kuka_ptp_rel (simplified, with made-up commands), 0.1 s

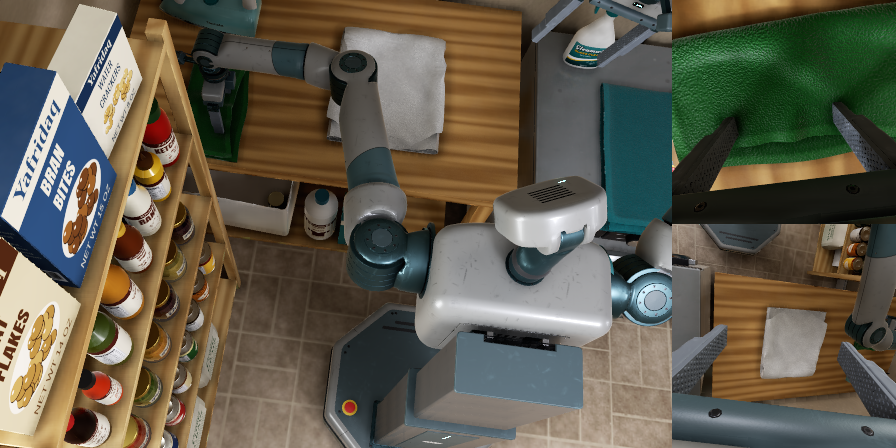R joints 126 26 -68 94 -49 103 -94, 438 -43 1455, 0 31 -95, 0 95 31, 128. L joints 80 7 97 76 99 82 8, 553 654 880, 0 0 -100, 100 4 0, 110. Torso joints 755. Camera -327 325 2403, 37 0 -93, 12 -99 5

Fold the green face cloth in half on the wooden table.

L: PTP_REL {A1 0.16, A2 -0.20, A3 -0.08, A4 0.43, A5 -0.09, A6 0.13, A7 -0.20}
